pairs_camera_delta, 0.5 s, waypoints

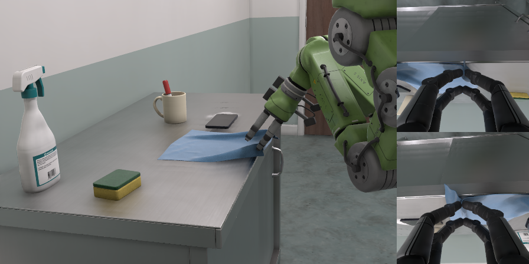R 191 -21 1332, -52 75 40, -31 27 -91, 0, tips 18 -9 146, 18 6 145, -18 6 144, -18 -5 144. L 144 22 1195, -51 76 41, -32 27 -91, 0, tips 18 9 146, 18 -7 145, -18 -5 145, -18 5 145. Camera 400, -4 -96 -27

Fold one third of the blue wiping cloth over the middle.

R: position x=+2 y=+0 z=-2 rotation rx=+0.2 ry=+0.6 rz=-0.5 thumb thumb_x=+0 thumb_y=+5 thumb_z=-2 index index_x=+0 index_y=-5 index_z=-2 middle middle_x=+0 middle_y=-4 middle_z=-2 ring ring_x=+0 ring_y=+4 ring_z=-2 | L: position x=+2 y=+0 z=-2 rotation rx=+0.3 ry=-0.6 rz=-0.2 grip=+1 thumb thumb_x=+0 thumb_y=-5 thumb_z=-2 index index_x=+0 index_y=+6 index_z=-2 middle middle_x=+0 middle_y=+5 middle_z=-2 ring ring_x=+0 ring_y=-6 ring_z=-2
